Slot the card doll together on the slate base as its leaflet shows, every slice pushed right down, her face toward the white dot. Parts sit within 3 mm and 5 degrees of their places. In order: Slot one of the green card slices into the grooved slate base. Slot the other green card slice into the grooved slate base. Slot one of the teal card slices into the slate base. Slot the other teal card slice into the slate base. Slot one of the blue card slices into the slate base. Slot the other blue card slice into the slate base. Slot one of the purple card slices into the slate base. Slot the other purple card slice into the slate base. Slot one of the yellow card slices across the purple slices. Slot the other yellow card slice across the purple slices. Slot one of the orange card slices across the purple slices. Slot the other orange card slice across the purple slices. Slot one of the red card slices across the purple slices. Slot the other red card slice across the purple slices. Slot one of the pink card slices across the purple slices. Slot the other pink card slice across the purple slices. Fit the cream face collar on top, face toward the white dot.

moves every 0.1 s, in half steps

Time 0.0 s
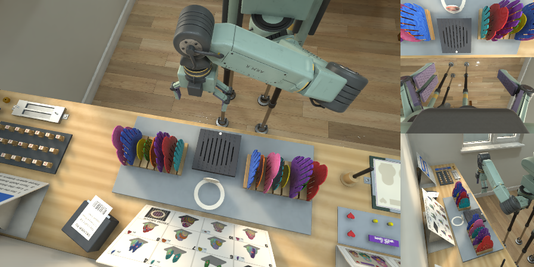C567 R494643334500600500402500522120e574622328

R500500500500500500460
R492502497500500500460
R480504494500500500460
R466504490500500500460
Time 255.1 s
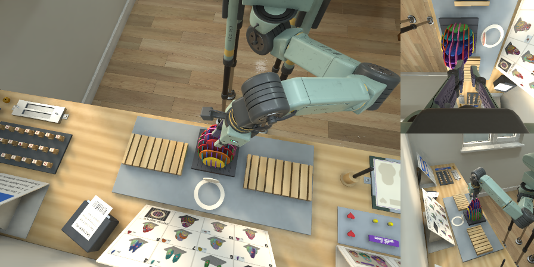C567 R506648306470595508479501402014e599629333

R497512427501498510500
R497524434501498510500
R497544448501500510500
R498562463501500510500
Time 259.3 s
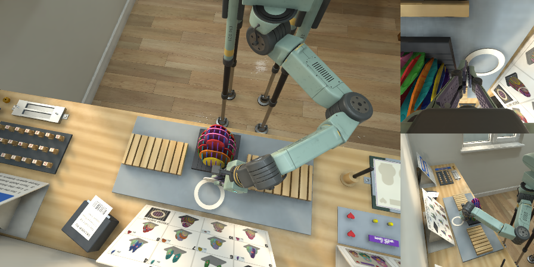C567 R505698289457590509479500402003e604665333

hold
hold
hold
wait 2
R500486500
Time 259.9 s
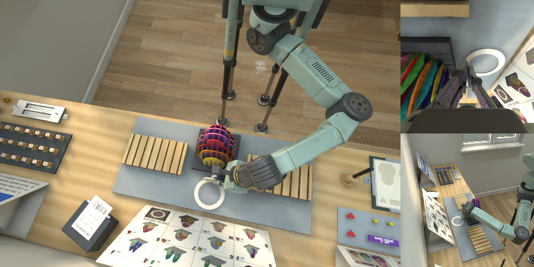C567 R505698289457590509479500402002e604665333

R500472500
R500456500
R500448500
R498444499
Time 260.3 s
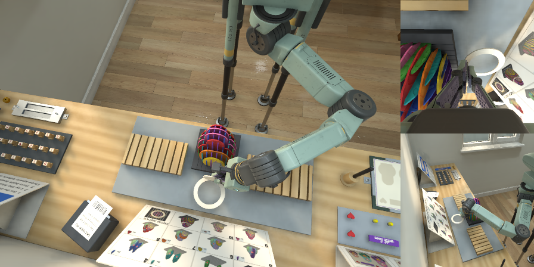C567 R505690289457590509479500402002e603660332

R499444502
R500442500
R501440503
R500440504
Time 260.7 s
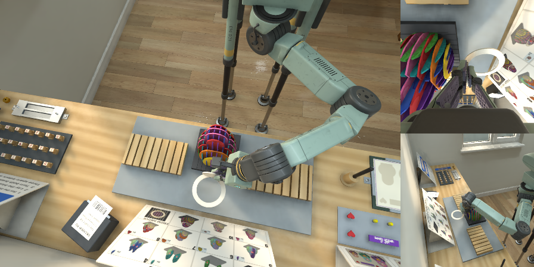C567 R505677290457590509479500402002e602654331

R500442507
R501442506
R500442507
R499444509
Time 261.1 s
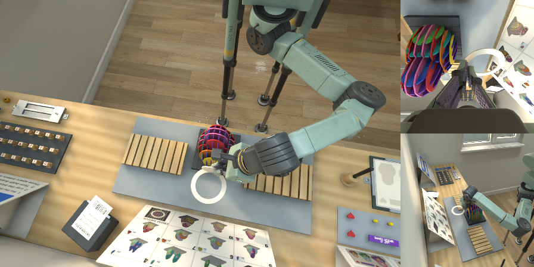C567 R505665291457590509479500402002e601647331

R502444508
R502444511
R503446514
R505448522
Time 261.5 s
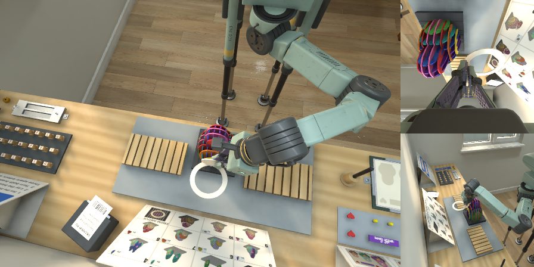C567 R506653294457590509479500402002e600640331

R508452529
R508456536
R506460539
R507466545
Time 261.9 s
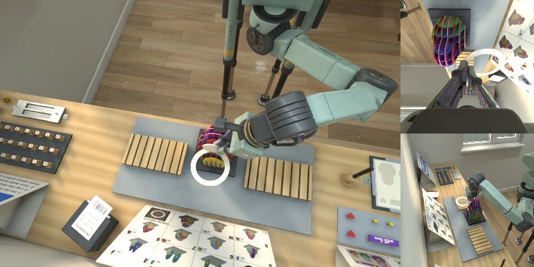C567 R507645300457590509479500402002e601635333

R509472549
R512478552
R512486555
R512496555503500499500
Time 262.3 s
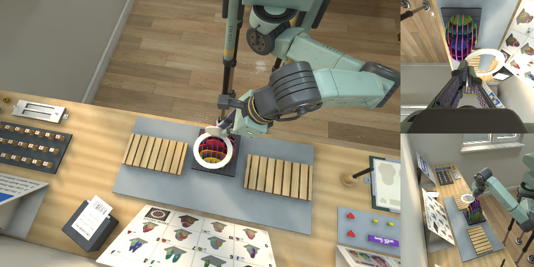C567 R510641312457590508480499402002e605633337

R511502557
R511502557
R511504554
R510518544
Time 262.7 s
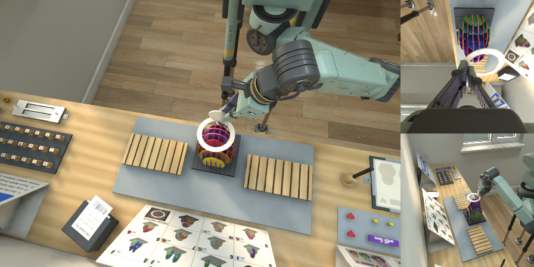C567 R512641322458590509480500402002e610634341

R506532532
R504536517
R501528506
R500516500
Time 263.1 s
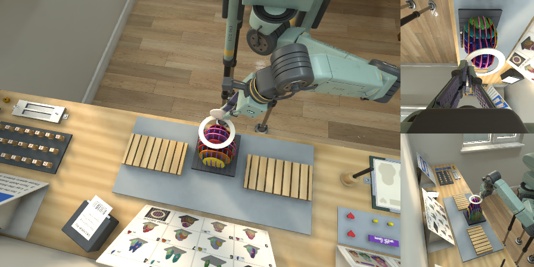C567 R512648327458590510479501402002e613638343

hold
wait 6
R500502500
R500506500
R500510500
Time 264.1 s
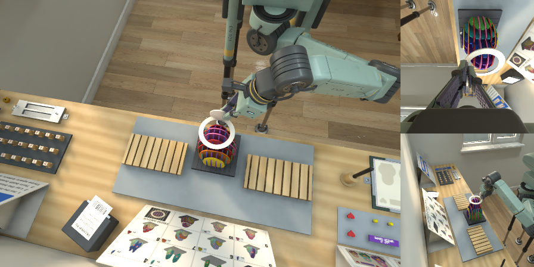C567 R512649326458590510479501402002e613639343

R500510500
R500510500
R502508501498500499500
R502510501
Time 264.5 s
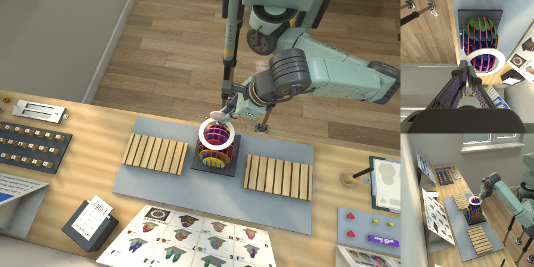C567 R512651326458590509479500402002e614640343

R500510500
R501510498
R501508498
R500508500
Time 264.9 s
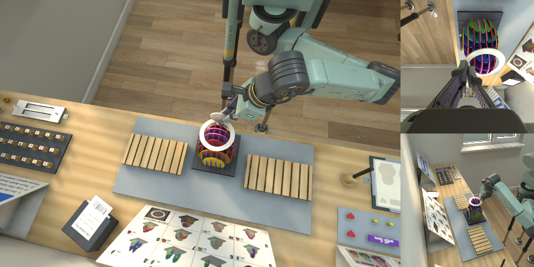C567 R513653326458590509479500402002e614641343

R500508500
R500510500
R500510500
R500510500
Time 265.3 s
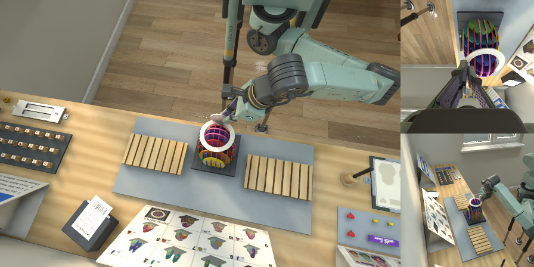C567 R513654326458590509479500402002e614642343

R500508500
R498508499
R498510499
R500510500
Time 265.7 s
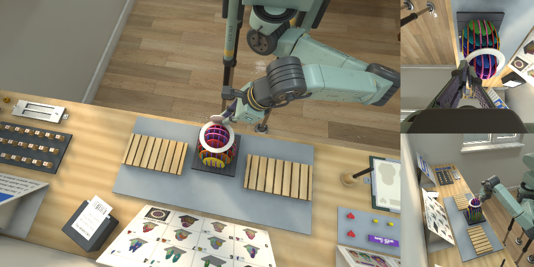C567 R512656326458590509479500402002e615643343

R502510501
R500508500
R500508500
R500508500
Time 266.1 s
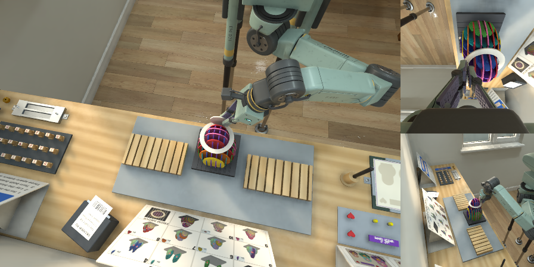C567 R512658326458590509479500402002e615645343

R500510500
R500510500
R500510500
R500508500
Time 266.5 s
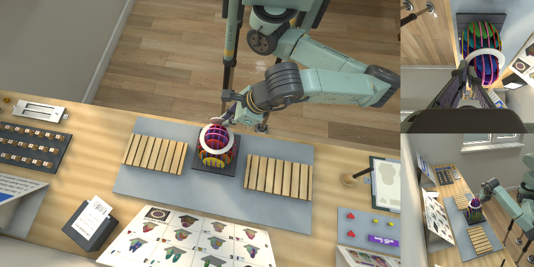C567 R512660326458590509479500402002e615646344

R500508500
R500508500
R500510500
R500510500
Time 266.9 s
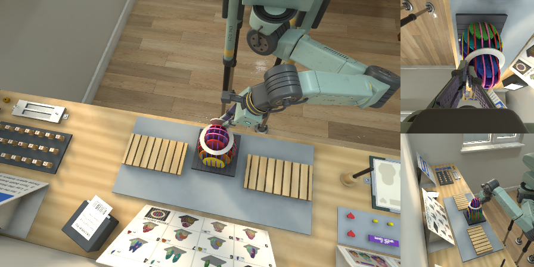C567 R512662326458590509479500402002e616647344

R500508500
R500506500
hold
hold
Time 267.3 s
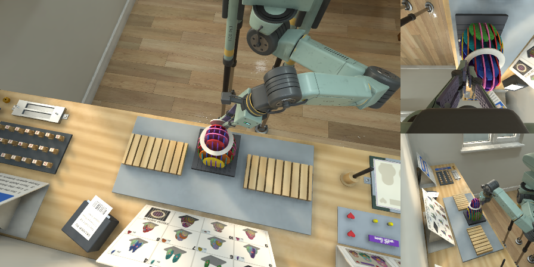C567 R512663326458590509479500402002e616648344

hold
hold
hold
hold
R500502500
hold
R500500500
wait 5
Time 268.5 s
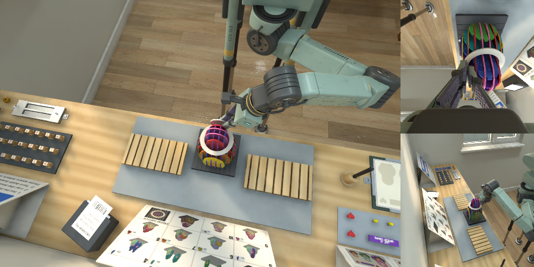C567 R512663326458590509479500402002e616648344

R500500500500500500514
R500500500500500500503
hold
hold
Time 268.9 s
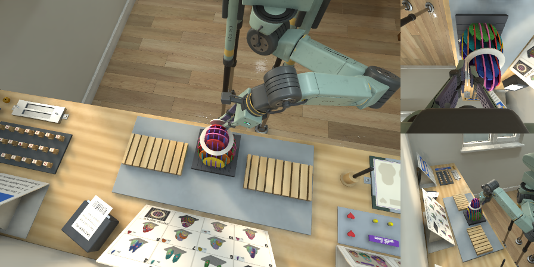C567 R512663326458590509479500402008e616648344

hold
hold
hold
R502496501
R504492500
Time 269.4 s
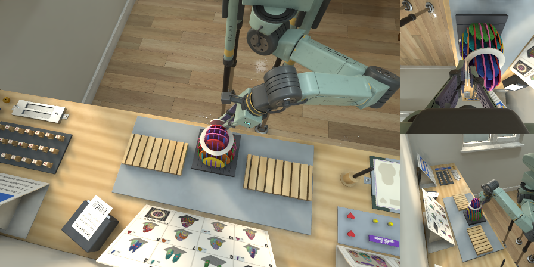C567 R513663326458590509479500402008e616648344

R507488500
R508484498
R509478496
R511472498
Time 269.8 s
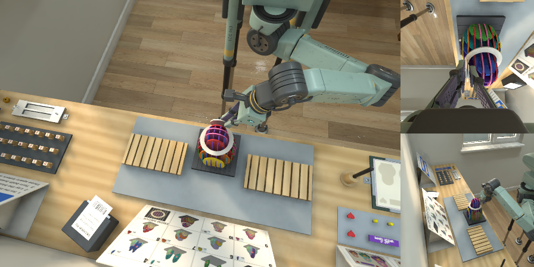C567 R514660326458590509479500402008e616646345

R515468498
R519464500
R519464500
R516466505
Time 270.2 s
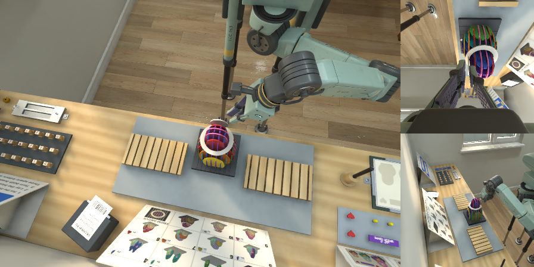C567 R518653326458590509479500402008e617643346

R511476505
hold
hold
hold
R502500501500500500540
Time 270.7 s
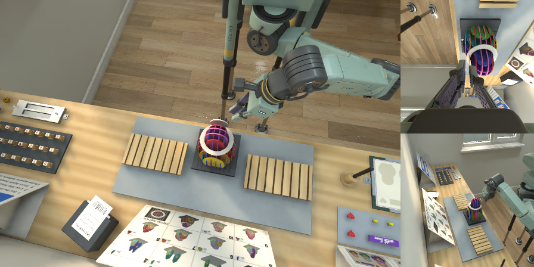C567 R519649327458590509479500402008e617642347

R507494500500500500540
R516488501500500500540
R525482502500500500540
R531478503500500500540
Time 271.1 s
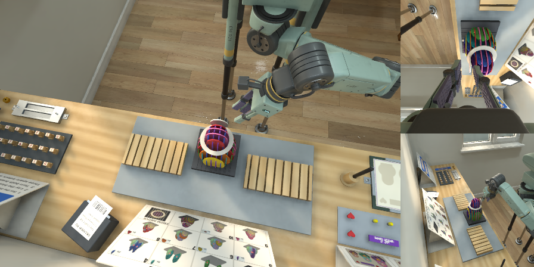C567 R521648327458590509480500402026e619642348

R533476504500500500540
R534476503500500500540
R532478502500500500540e518480528
R532476502500500500540e522468540
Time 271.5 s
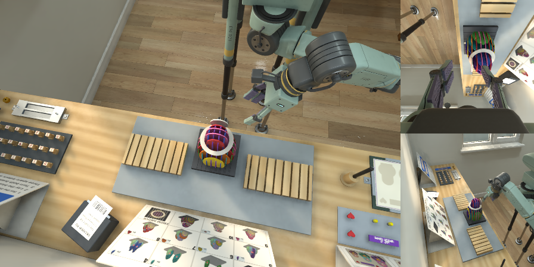C567 R529642327457590509479500402066e622640352

R534476503500500500540e518472535
R534476503500500500540e513484525
R532476502500500500537e512478529
R534476503e516470538
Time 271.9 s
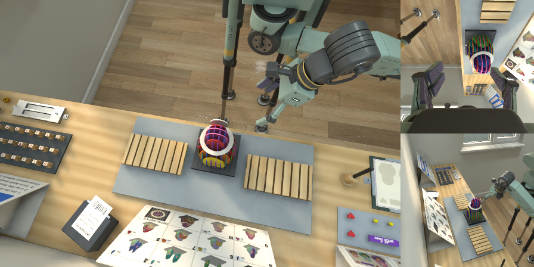C567 R536638328457590509480500402101e625635359

R534474503e512472536
R532476502e509474534
R526482500e507476530
R519486500e506476525
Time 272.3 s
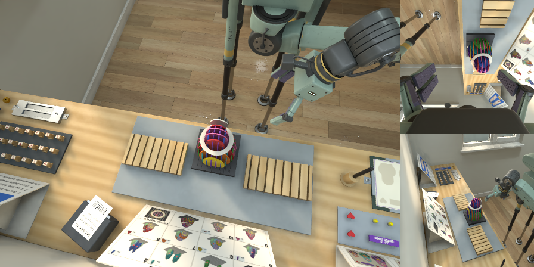C567 R542633328457590508480499402120e628630367

Re503486514
hold
hold
R500500500
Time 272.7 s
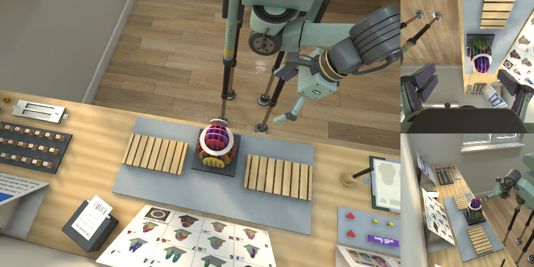C567 R543632328457590508480500402120e628628368

hold
hold
hold
hold
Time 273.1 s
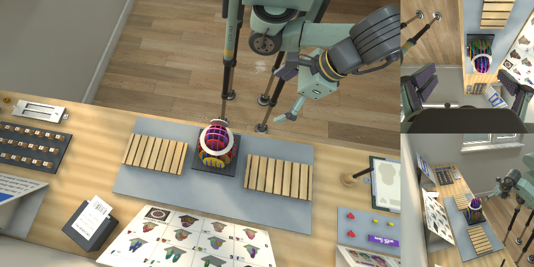C567 R543632328457590508480500402120e628628368

hold
hold
hold
hold
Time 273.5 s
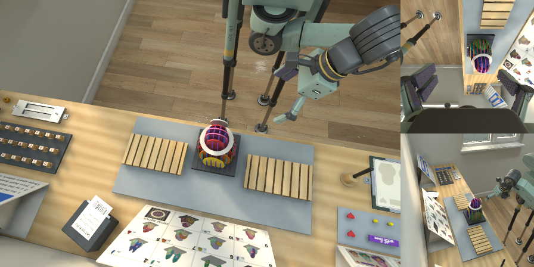C567 R543632328457590508480500402120e628628368

done
